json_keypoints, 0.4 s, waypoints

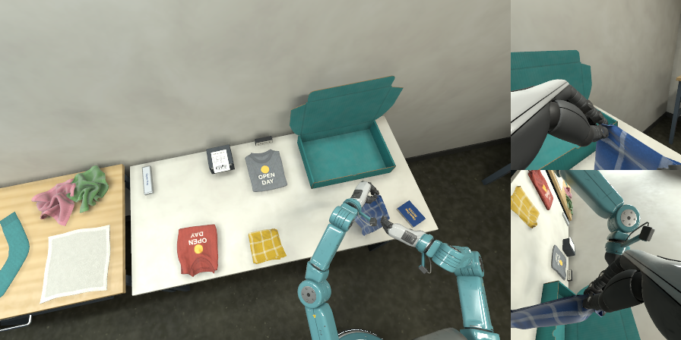R 634 -58 264, 68 2 -73, 40 83 40, 0, tips 15 38 126, 22 50 126, 5 49 127. L 742 -57 268, 0 -71 -71, -91 29 -29, 0, tips 15 -38 125, 22 -51 126, 4 -50 124. Base. Camera 430 408 1344, 43 -3 -90, -18 -98 -5
{"right": {"points": [552.3, -60.6, 351.7, 630.3, -66.3, 260.2, 638.3, -49.7, 268.1], "thumb": [14.6, 37.6, 126.1], "index": [21.7, 49.9, 125.6], "middle": [4.5, 49.1, 126.5]}, "left": {"points": [742.4, 27.6, 352.1, 733.3, -54.6, 264.6, 751.6, -60.3, 270.4], "thumb": [14.8, -38.4, 124.5], "index": [21.7, -50.8, 125.8], "middle": [3.8, -50.1, 124.4]}, "base": [0.0, 0.0, 0.000]}

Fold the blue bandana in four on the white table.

{"right": {"points": [555.9, -14.5, 328.2, 633.9, -20.2, 236.7, 641.8, -3.6, 244.6], "thumb": [15.9, 53.4, 121.3], "index": [20.6, 42.8, 123.1], "middle": [4.8, 43.4, 123.5]}, "left": {"points": [745.8, 73.5, 327.4, 736.3, -8.7, 239.9, 754.6, -14.5, 245.7], "thumb": [15.8, -48.4, 121.4], "index": [20.5, -43.2, 123.0], "middle": [3.9, -49.3, 124.0]}, "base": [0.0, 0.2, 0.000]}
